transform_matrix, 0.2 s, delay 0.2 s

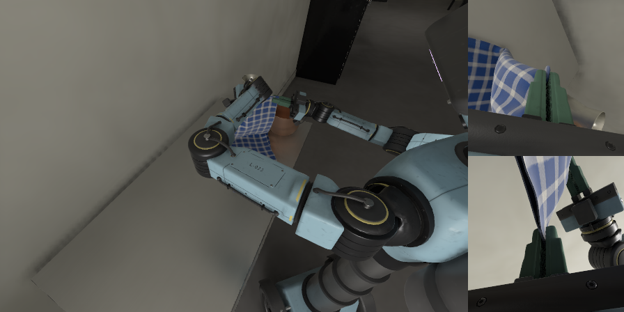R 592 104 280, 40 89 24, -85 45 -28, 3. L 631 275 245, 67 23 -71, 74 -13 66, 3. Camera -74 482 743, 65 -20 -73, -30 -96 -1
right matrix: 0.356 -0.847 0.396 0.592 0.089 0.452 0.887 0.104 -0.930 -0.280 0.237 0.280; gripper: 0.003
left matrix: -0.062 0.741 0.669 0.631 0.964 -0.129 0.232 0.275 0.258 0.659 -0.706 0.245; gripper: 0.003

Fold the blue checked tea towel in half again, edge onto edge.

right matrix: 0.434 -0.834 0.340 0.558 0.059 0.403 0.913 0.109 -0.899 -0.376 0.224 0.258; gripper: 0.000
left matrix: -0.055 0.735 0.676 0.604 0.966 -0.132 0.222 0.278 0.253 0.665 -0.703 0.227; gripper: 0.000
